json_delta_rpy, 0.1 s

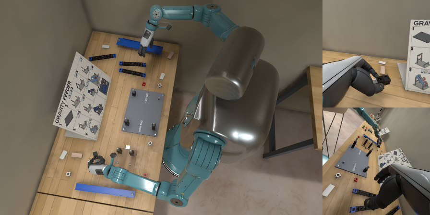R 482 -277 220, 0 0 -100, 22 98 0, 60, tips 15 9 125, 21 84 126, 4 84 125. L 497 379 96, 46 -49 -74, -73 -68 0, 7, tips 15 -31 124, 15 -62 125, 7 -44 64. Base. Camera 170 419 1282, 9 -35 -93, -93 -37 5

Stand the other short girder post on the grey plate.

{"left": {"position": {"x": 0.3, "y": -8.8, "z": 3.6}, "rotation": {"roll": 1.5, "pitch": 0.5, "yaw": -1.7}, "grip": 0.00}}
